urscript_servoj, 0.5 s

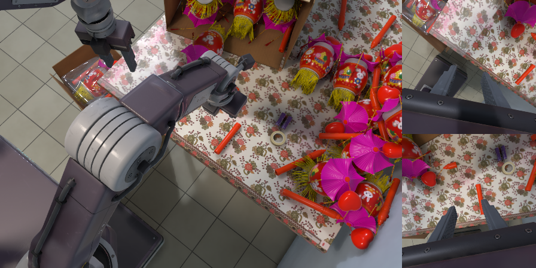R joints 0 36 92 1 37 -4, 544 -186 956, 27 1 -96, 4 -100 0, 50. L joints -13 29 92 5 55 34, 466 76 990, 5 -9 -100, 40 -91 10, 50. Torso joints 655. Camera 202 -347 1742, 30 19 -94, 61 -79 3
servoj([0.0038, 0.6199, 1.6066, 0.0246, 0.6438, -0.0627]) # right
rq_move(140) # right
servoj([-0.2229, 0.5129, 1.6100, 0.0895, 0.9517, 0.5866]) # left
rq_move(140) # left
set_torso([0.655])

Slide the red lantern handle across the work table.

servoj([-0.0681, 0.9095, 1.1264, 0.0040, 0.6280, -0.0068]) # right
servoj([-0.1368, 0.6053, 1.5073, 0.1442, 0.8961, 0.7827]) # left
